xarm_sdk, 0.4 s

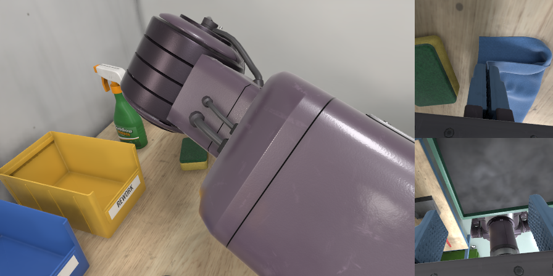R 567 17 1088, 0 0 -100, 0 -100 0, 94. L 581 656 954, 1 1 -100, 0 -100 -1, 2. Camera 14 433 1385, 74 35 -57, 36 -93 -11
right.set_servo_cartesian([566.9, 17.1, 1087.6, 180.0, 0.0, 0.0])
right.set_gripper_position(850)
left.set_servo_cartesian([581.5, 656.1, 954.2, -179.2, -0.7, 0.2])
left.set_gripper_position(16)

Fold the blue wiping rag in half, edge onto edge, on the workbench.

right.set_servo_cartesian([566.8, 17.2, 1087.5, 180.0, 0.0, 0.0])
left.set_servo_cartesian([578.0, 660.0, 963.7, -179.2, -0.7, 3.7])
left.set_gripper_position(0)
